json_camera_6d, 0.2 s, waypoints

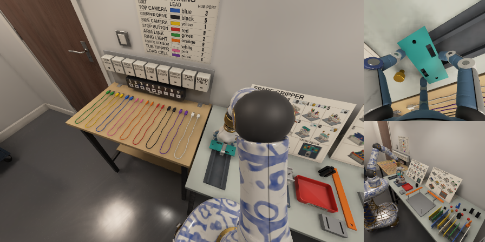R 216 130 761, 1 67 75, -99 13 -10, 79, tips 0 -51 146, 35 21 147, -46 24 146. Base. Camera 1477, 0 -67 -75
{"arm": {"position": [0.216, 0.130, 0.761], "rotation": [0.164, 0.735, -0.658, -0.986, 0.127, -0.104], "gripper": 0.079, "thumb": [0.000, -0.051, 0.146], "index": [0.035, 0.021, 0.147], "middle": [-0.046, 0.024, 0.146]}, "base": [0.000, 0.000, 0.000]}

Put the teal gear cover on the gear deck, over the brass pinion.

{"arm": {"position": [0.216, 0.130, 0.761], "rotation": [0.163, 0.738, -0.654, -0.987, 0.125, -0.104], "gripper": 0.065, "thumb": [0.000, -0.045, 0.146], "index": [0.022, 0.013, 0.144], "middle": [-0.033, 0.028, 0.146]}, "base": [0.000, 0.000, 0.000]}
